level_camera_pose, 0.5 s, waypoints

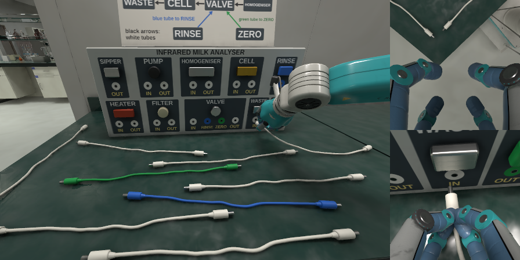R 220 208 478, -1 67 74, 71 53 -47, 0, tips 0 -4 122, 3 0 121, 0 8 123, -10 0 122. L -318 -72 137, 0 100 0, 100 0 8, 40, tips 0 27 123, 27 0 123, 0 -27 123, -27 0 123. Base. Head -5 26. Camera 269, 0 44 90, 100 0 0
R555552370499567574571553453000t500500500i500500500m500500500r500500500 L421482284500600500600500508040t500500500i500500500m500500500r500500500 B500500500 E500500

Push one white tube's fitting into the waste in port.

R555553371501558581569558457000t500520485i473500477m500471476r529500477 L421482284500600500600500508041 E499500
